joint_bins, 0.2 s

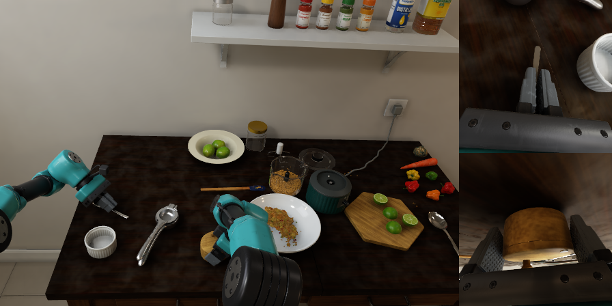R joints -13 49 80 8 46 -74, 721 -66 30, 7 45 -89, -99 16 0, 85. L joints 21 58 55 -152 -87 -124, 760 315 45, -11 -79 -60, -99 14 0, 5. Camera 20 -235 949, 77 17 -61, 27 -96 6

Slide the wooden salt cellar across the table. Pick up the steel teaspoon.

128 128 128 128 128 128 205 128 129 128 128 129 127 1
